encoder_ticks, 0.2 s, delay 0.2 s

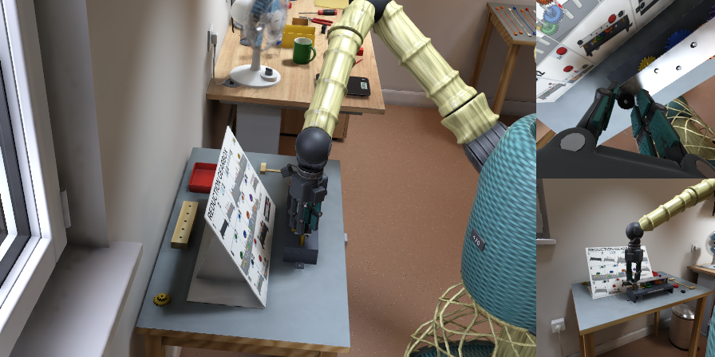R joints 140 38 38 124 -63 -59 131, 594 -171 126, 0 0 -100, -94 -35 0, 31. Torso joints 453. Camera 1021 1069 1123, -21 -81 -55, -98 21 7
3645,2481,2485,3463,1328,1376,3534,31,453

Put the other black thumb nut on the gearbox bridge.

3649,2481,2486,3463,1332,1374,3533,33,453
